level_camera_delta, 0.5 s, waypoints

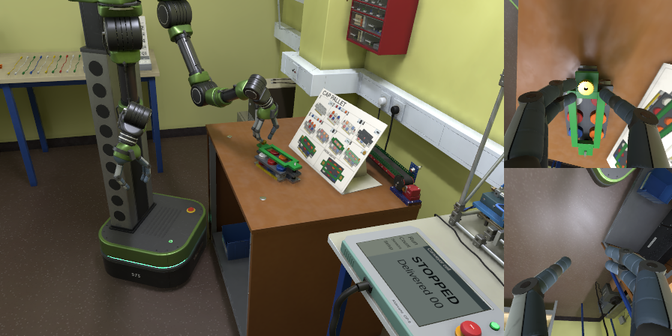R -377 751 1166, 15 99 -4, 74 -9 67, 50, tips 0 -34 146, 12 33 146, -12 33 146. L 81 721 1497, -4 100 -2, 85 5 52, 33, tips 0 26 145, 12 -25 147, -12 -24 146. Base. Camera 826, 2 50 86, 100 -4 0

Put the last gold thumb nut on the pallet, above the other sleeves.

R500500500500500500500t500500500i500500500m500500500 L612510664501492500507t500503500i500497499m500496500 B500500500
